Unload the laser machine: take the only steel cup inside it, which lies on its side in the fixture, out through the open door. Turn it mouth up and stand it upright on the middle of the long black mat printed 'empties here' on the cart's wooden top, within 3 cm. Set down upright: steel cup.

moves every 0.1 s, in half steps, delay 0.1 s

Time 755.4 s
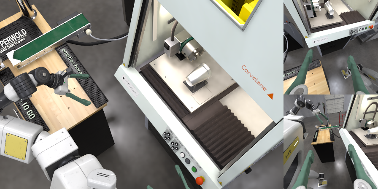C565 R512832313449538577582496557124e584848204 L429844417567573511512504401124e317820376

hold
R506502508500502502500 L508504502498502498500
R515502523498502504500 L522510509498502494500
R522504537494508510500 L545520516496504490500
R526506543489514518500 L569528523493506488497
R526504543485518523500 L587530526493504486500
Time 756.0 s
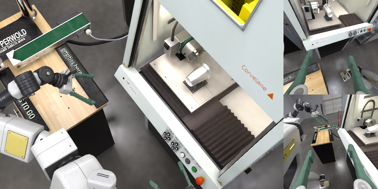C565 R516833319450538578585503553124e585849208 L436847419571570507509501400122e319822380

R526504539485520525500 L597528522495500486500
R525502535485522525500 L601522516497496486500
R523504533485522527497 L604516512498494488496e553516580
R523504535485520527500 L606514510500490490500e566516587
R524506537483520527497 L608512510500488492500e578514589
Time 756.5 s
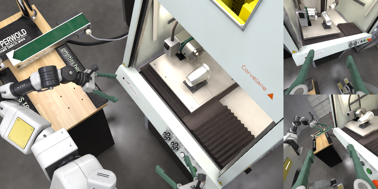C565 R523834329455537581588532534121e586850215 L464854424579562505510495401117e330826401

R524504537485522525500 L606508508500486494500e592518592
R523504535485520525500 L602506506502484496500e608524591
R521502531485520523500 L600504504502484496497
R519504531485520523500 L596502504502484498500
R519504531487518523500 L594502504502482498500e634506562
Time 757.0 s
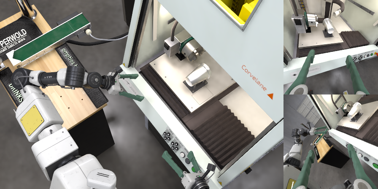C565 R529835339461539583582557511120e586849222 L492856425580558515522494403114e358832425

R523504533487520523503 L600502506504480498500e638488550
R523504535485520525500 L604502506504478500496e652482540
R520504537483520527500 L606504506504476502500e655468528
R520504537485522527494 L606506508504476502500e648450510
R521506535485522525500 L604510512504476500500e632440495
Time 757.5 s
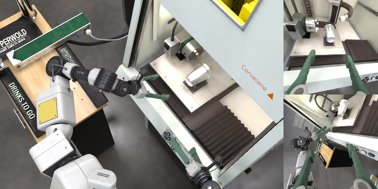C565 R535836349466542584564576488123e586848231 L520857427575558531540496409110e397829438

R519504535485520525500 L599518516504478500497e617440485
R516502537485520525500 L591522522504480500500e603450480
R518506539483522525500 L577524527504484500500e583474483
R516506539483522525500e497476528 L553526524502490498500
R514500541485520525500e497462522 L531516517
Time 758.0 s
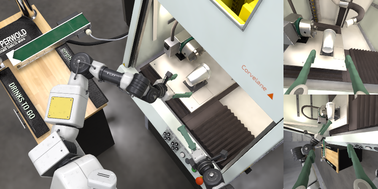C565 R541838360472548583536586463117e585843242 L546864432568558545556499417107e429817434

R512506543485520525500e497472526 L510510510500498498500
R510504544487518521497 L500502502500498500503
R508504542493512514507 L500498500502500500503
R506504536498506506500 L502498500502500500503
R503502518 L500502500500500500496
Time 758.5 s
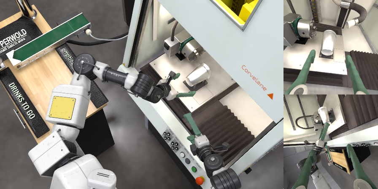C565 R544839371474551582516586451114e583838250 L547865434568558546557499418110e431818433

R500498504
hold
hold
hold
hold
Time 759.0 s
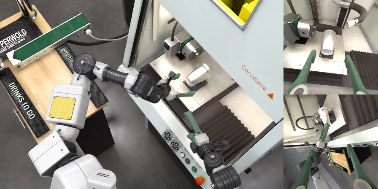C565 R544839372474551582516586451114e583838251 L547865433568557546557499418105e431818434

L503510512
R500500500 L509520524
L522536537500498500500
L534546543
L540542538
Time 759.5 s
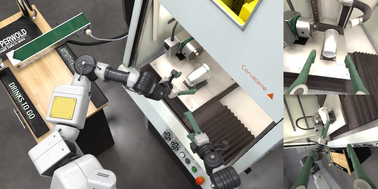C565 R544839372474551582516586451114e583838251 L551871440567558546558499418105e431822434

L537534528500500498460
L529524519500500498460
L519516513500502498460
L510508506500502498460
L502502502500500500460
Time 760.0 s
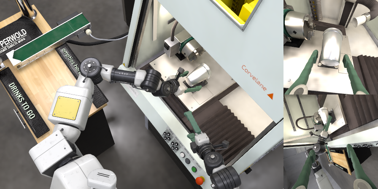C565 R544839372474551582516586451114e583838251 L559878446568558546557498418078e435828434

L500500500500500500460
L502500498500500500460
L500500498500500500490
L500500498500500500490
L500500500500500500490
hold
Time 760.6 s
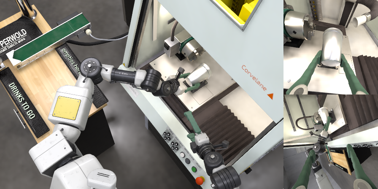C565 R544839372474551582516586451114e583838251 L559878446567558546557499418060e435828434

hold
L498484498
L494466494e498476498
L489444488e496466498
L481430475e494460498
L468428455496502498500e484458497
L459432434492504496500
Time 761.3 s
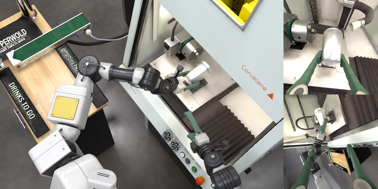C565 R544839372474551582516586451114e583838251 L555865442568557546557498418060e433819433

L455446418482510493500
L460454408474516489500
L462466402471520487500
L464474396469520485500
L468480393469520485500e445512512
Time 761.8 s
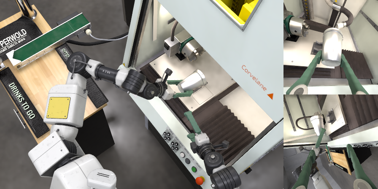C565 R544839372474551582516586451114e583838251 L545853420577557528547479414060e423817435

L473486391471520485500e454514508
L476492393473520487500
L478498401474518489500
L485496425484512491500
L490502452492506496500
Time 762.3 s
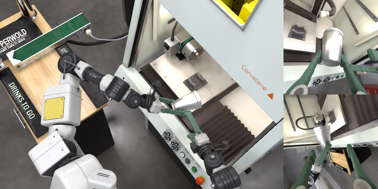C565 R544839372474551582516586452114e583838251 L537849392586551500528452417060e413821437

L495500474
hold
hold
hold
R499502516
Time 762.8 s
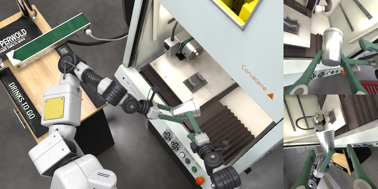C565 R544839372474551582516586451114e583838251 L535850385587549496525448418060e413822437

R501504534
R496514556498502502500
R489524572
R485528567
R486528551500502500460
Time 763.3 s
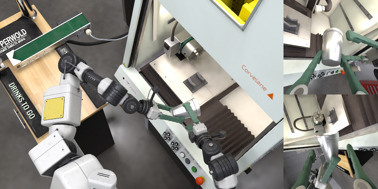C565 R542844387474552581515585450114e579838262 L535850386587549496525448418060e413821437

R489522536502502500460
R491516524502502500460
R495508514500502500460
R500504504500500500460
R500500500500500500460
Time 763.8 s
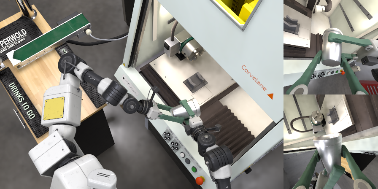C565 R540847393475552582514586450072e577840267 L535850385587549496525449418060e413822437

R500500498500500500490
R498500498500500500490
R498502500500500500490
hold
hold
hold
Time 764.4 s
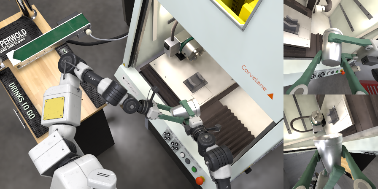C565 R540847393475552582514586450071e577840267 L535850385587549496525449418060e413822437

L500498500500500500540
L500498500500500500540
L500498500500500500540
R500500500 L500500500500500500540
L500502500500500500540
L500502500500500500537
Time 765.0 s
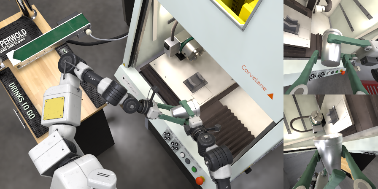C565 R540848393474552582514586450071e577840267 L535849385587549496526448418094e413821437

hold
hold
hold
hold
L492496500
L480488499
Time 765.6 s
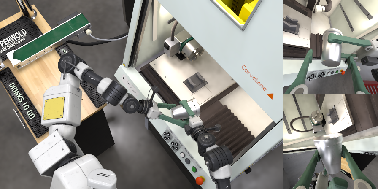C565 R540848393475552582514586450071e577840267 L535849386587549496526448418124e413821437

R500498500502494492500 L462474502
R498498500507486478500 L444458508
R498498498514476461500 L453444520e442478496
R498498498520464441500 L486436537500502502500e466476495
R502500500523454429500 L510442540
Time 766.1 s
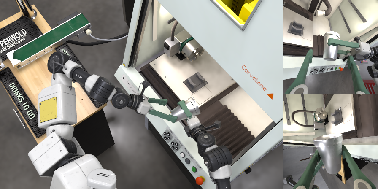C565 R540847393475552582547580464071e578837265 L525837390587549496525449418124e401816436

R504502502525450425500 L519460531
R502502500525450423500 L515478519
R500498498525452423500
R498496498523456429500 L498496500500500500500
R498498500521462439500
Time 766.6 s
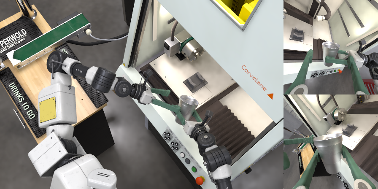C565 R540848393475552582595528512071e579830262 L528831395586550495525449418124e402815436

R500500500516470453500
R502502500509480470500
R502498500505490484500
hold
hold
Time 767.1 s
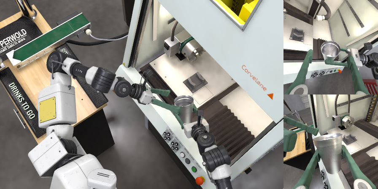C565 R540847393475552582596501529071e579827261 L528831395586550495525449418124e402815436

hold
hold
L512506500
L524514499
L538524496498500500500
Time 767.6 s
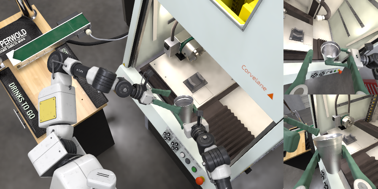C565 R540847393475552582596501529071e579827261 L529832395586550495525449418124e403815436

L550530496
L548530496
L540522498500500500460
L528516499500500500460
L520514499500500500460
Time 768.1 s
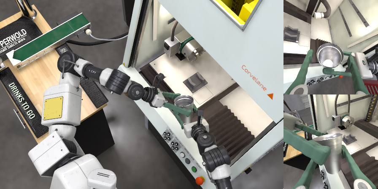C565 R540847393475552582596501529071e579827261 L541839394586550495525448418124e414817436

hold
L504502500500498498460
L500500500500498498460
L500498496500500500460
L500498498500502500490
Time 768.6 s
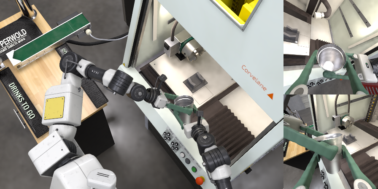C565 R540847393475552582596501529071e579827260 L543840394586550496526448419087e416818436

L500500498500502500490
L500500498500500500490
hold
hold
R500500500500500500540
R500500502500500500540
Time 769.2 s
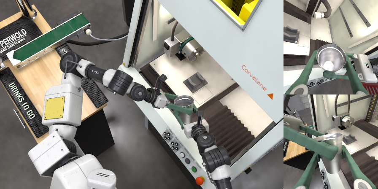C565 R540847393475551582596501529072e579827260 L543840394586550496526448418087e416818436

R500502502500500500540
R500502500500500500533
hold
hold
R500496494 L498500508
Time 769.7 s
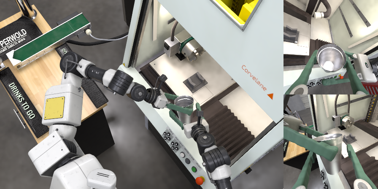C565 R540848393475551582596501529114e579827261 L543840394586550495526448418087e416818436

R505488482 L491502524e476506505
R511478464 L480508545e454512506
R514468449 L467512569e438524505
R516464449 L451514580500500500500e422526503
R512474460 L433516577502496502500e410520498
